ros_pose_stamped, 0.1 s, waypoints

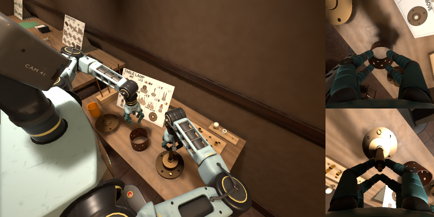R 407 -12 185, 0 0 -100, -81 59 0, 15, tips 18 -15 130, 19 16 131, -19 5 127, -19 -5 126. L 336 241 190, 0 0 -100, 96 -30 0, 27, tips 19 22 131, 19 -21 131, -19 -21 131, -19 21 131. Base. Camera 132 -285 857, 42 55 -72, 81 -59 2
right_pose: {position: {x: 0.4069, y: -0.0117, z: 0.1846}, orientation: {x: -0.453, y: 0.892, z: 0.002, w: 0.001}}
right_gripper: {position: 0.0146}
right_thumb: {thumb_x: 0.0184, thumb_y: -0.0148, thumb_z: 0.1296}
right_index: {index_x: 0.0186, index_y: 0.0160, index_z: 0.1308}
right_middle: {middle_x: -0.0186, middle_y: 0.0052, middle_z: 0.1269}
right_ring: {ring_x: -0.0186, ring_y: -0.0052, ring_z: 0.1265}
left_pose: {position: {x: 0.3360, y: 0.2412, z: 0.1904}, orientation: {x: 0.805, y: 0.593, z: -0.001, w: 0.001}}
left_gripper: {position: 0.0267}
left_thumb: {thumb_x: 0.0186, thumb_y: 0.0216, thumb_z: 0.1310}
left_index: {index_x: 0.0186, index_y: -0.0213, index_z: 0.1311}
left_middle: {middle_x: -0.0186, middle_y: -0.0211, middle_z: 0.1310}
left_ring: {ring_x: -0.0186, ring_y: 0.0210, ring_z: 0.1309}
base: {forward: 0.0000, left: 0.0000, turn_left: 0.000}

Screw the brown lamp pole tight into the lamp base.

right_pose: {position: {x: 0.4114, y: -0.0199, z: 0.1847}, orientation: {x: -0.262, y: 0.965, z: 0.002, w: 0.000}}
right_gripper: {position: 0.0004}
right_thumb: {thumb_x: 0.0190, thumb_y: 0.0027, thumb_z: 0.1216}
right_index: {index_x: 0.0176, index_y: -0.0149, index_z: 0.1129}
right_middle: {middle_x: -0.0186, middle_y: -0.0111, middle_z: 0.1162}
right_ring: {ring_x: -0.0186, ring_y: 0.0116, ring_z: 0.1161}
left_pose: {position: {x: 0.3359, y: 0.2401, z: 0.1907}, orientation: {x: 0.805, y: 0.593, z: -0.002, w: 0.001}}
left_gripper: {position: 0.0269}
left_index: {index_x: 0.0186, index_y: -0.0216, index_z: 0.1312}
left_middle: {middle_x: -0.0186, middle_y: -0.0212, middle_z: 0.1309}
left_ring: {ring_x: -0.0186, ring_y: 0.0212, ring_z: 0.1308}
base: {forward: -0.0005, left: 0.0002, turn_left: -0.001}
